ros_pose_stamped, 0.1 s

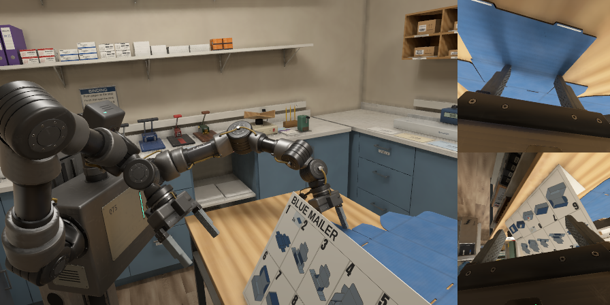R 431 -174 196, 65 -14 -75, 21 98 0, 110. L 748 235 18, 36 -32 -88, 67 75 0, 80. Base. Camera 677 -742 594, -26 92 -29, 96 25 -8
right_pose: {position: {x: 0.4309, y: -0.1736, z: 0.1964}, orientation: {x: 0.099, y: 0.929, z: -0.036, w: 0.355}}
right_gripper: {position: 0.1100}
left_pose: {position: {x: 0.7480, y: 0.2345, z: 0.0182}, orientation: {x: 0.345, y: 0.906, z: -0.087, w: 0.231}}
left_gripper: {position: 0.0799}
base: {forward: 0.0000, left: 0.0000, turn_left: 0.000}

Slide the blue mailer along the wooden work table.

right_pose: {position: {x: 0.4320, y: -0.1723, z: 0.1961}, orientation: {x: 0.099, y: 0.929, z: -0.037, w: 0.355}}
left_pose: {position: {x: 0.7438, y: 0.2543, z: 0.0121}, orientation: {x: 0.354, y: 0.904, z: -0.086, w: 0.225}}
left_gripper: {position: 0.0798}
base: {forward: 0.0000, left: 0.0000, turn_left: -0.001}
